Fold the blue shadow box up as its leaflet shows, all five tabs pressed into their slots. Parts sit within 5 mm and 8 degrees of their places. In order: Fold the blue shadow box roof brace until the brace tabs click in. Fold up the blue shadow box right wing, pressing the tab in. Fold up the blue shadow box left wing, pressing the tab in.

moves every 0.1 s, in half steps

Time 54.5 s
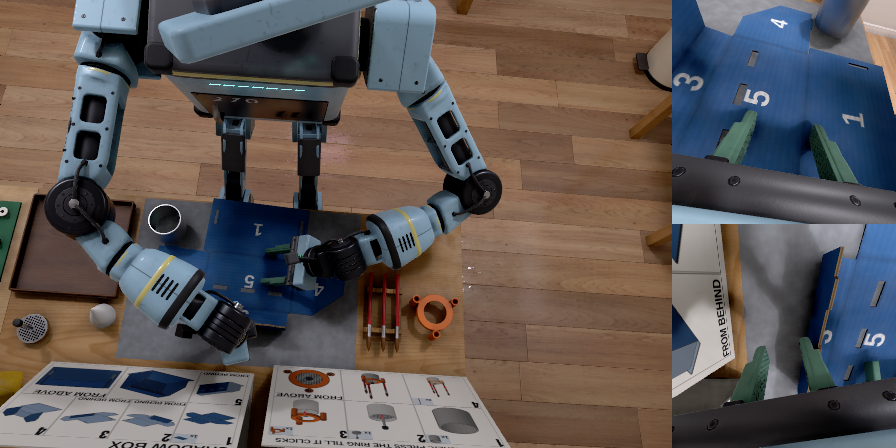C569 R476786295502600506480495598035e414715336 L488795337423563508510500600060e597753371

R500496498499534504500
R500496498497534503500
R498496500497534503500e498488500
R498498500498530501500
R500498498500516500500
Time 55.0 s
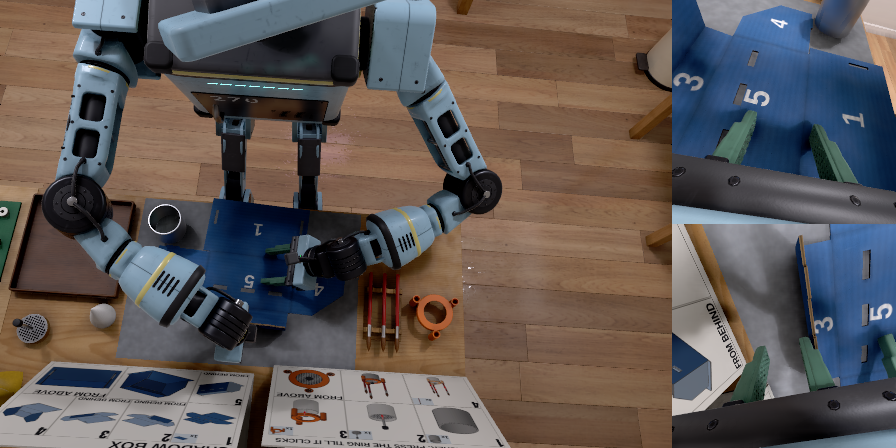C569 R475785295501600503510496599035e414713336 L488795337423563507510500600060e597753371

hold
R500500498500500500500
hold
hold
R500502508498500501500
R502502519
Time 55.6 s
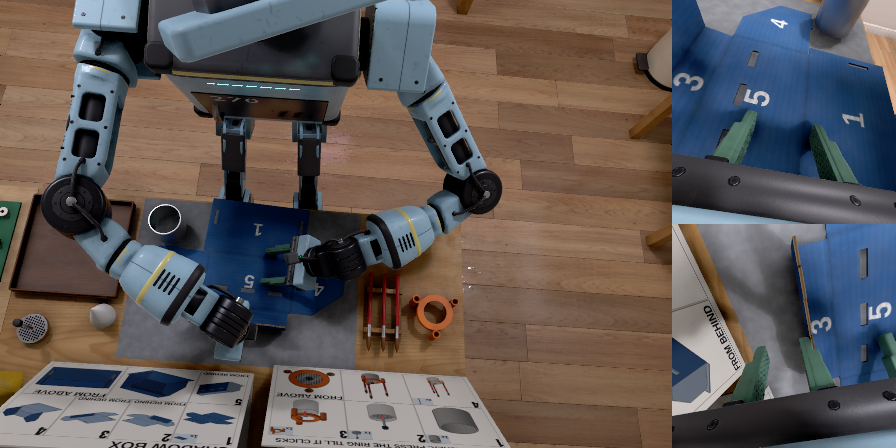C569 R476785296500600503510497599035e413713336 L488795337422563508510500600060e597753371

R502502527502500500500
R503502530507500497500
R503506531511500498500
R503510530515500499500
R503514530515500499500
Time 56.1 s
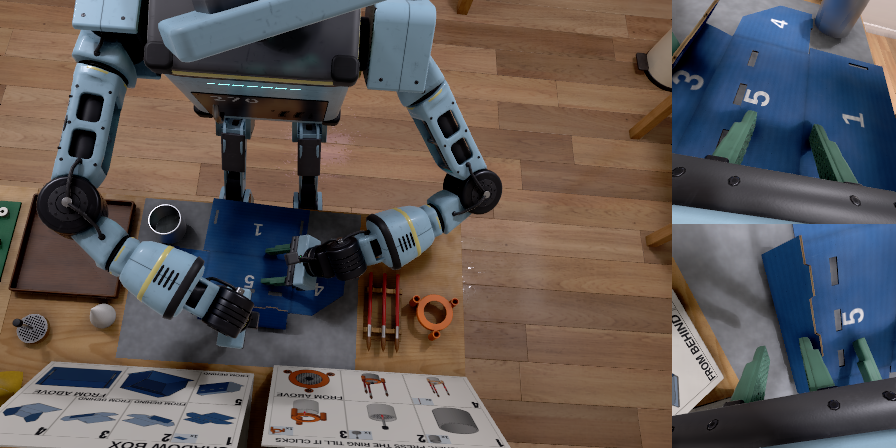C569 R476787304501599511510489599035e411714337 L488795337422563508510500600060e597753371

R504516528515500499500
R503518523513500499500
R504520519511500498500
R501516515509498498500
R500512510
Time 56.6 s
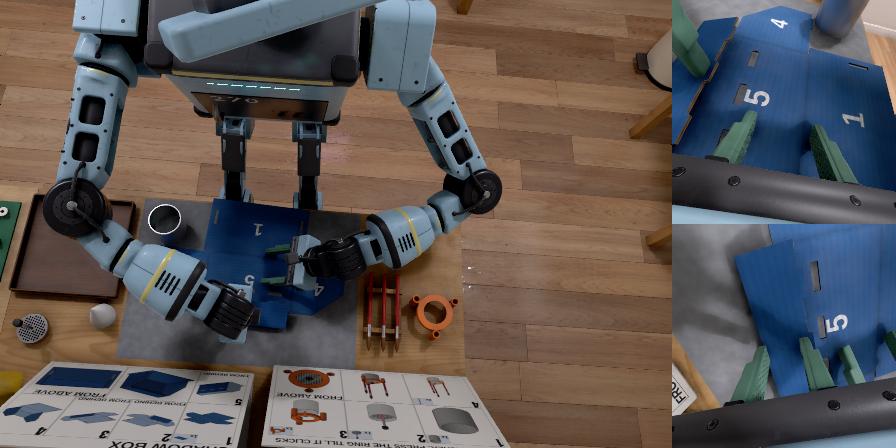C569 R477791309502598520509480597035e412718337 L488795337422563508510500600060e597753371

R498508508502500500500
R499506506
hold
R500504502502500500500
hold
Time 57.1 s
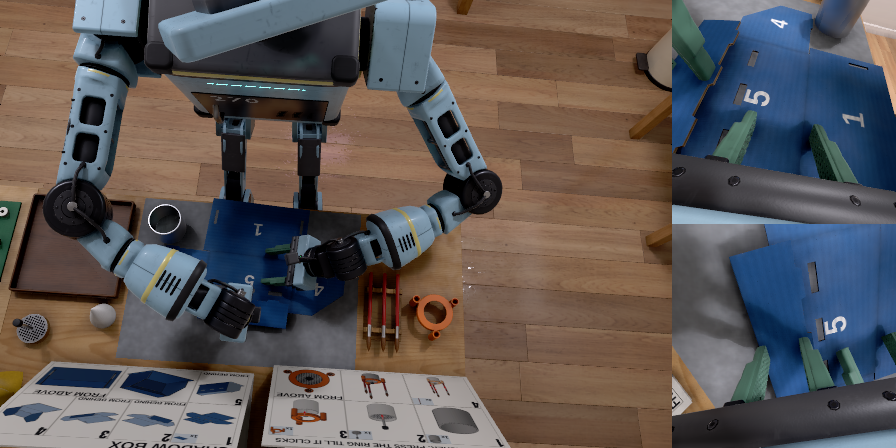C569 R477792310502598521510479597035e412718337 L488795337422563508510500600060e597753371

hold
hold
hold
R499502496500500500507 L501520502
R498504491500500500514
